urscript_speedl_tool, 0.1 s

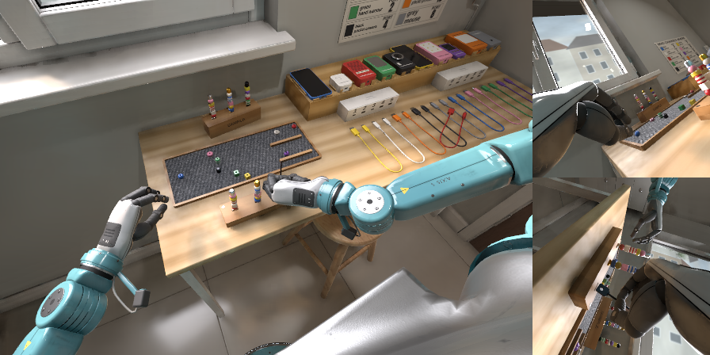R 28 463 350, -23 45 86, -97 -11 -21, 0, tips 18 40 106, 19 50 107, 7 45 64. L -223 470 281, 32 59 74, 0 79 -62, 2, tips 15 -38 124, 21 -55 125, 4 -56 125. Base. Camera 525, 0 80 60, 100 0 0

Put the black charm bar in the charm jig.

speedl(in_tool([0.006, 0.003, 0.008, 0.00, 0.00, 0.00]), a=5) # right
rq_move(255) # right
set_thumb([0.000, 0.000, 0.000]) # right
set_index([0.000, 0.000, 0.000]) # right
set_middle([0.000, 0.000, 0.000]) # right
speedl(in_tool([0.000, 0.000, 0.000, 0.00, 0.00, 0.00]), a=5) # left
rq_move(249) # left
set_thumb([0.000, 0.000, 0.000]) # left
set_index([0.000, 0.000, 0.000]) # left
set_middle([0.000, 0.000, 0.000]) # left
set_base([0.000, 0.000, 0.00])
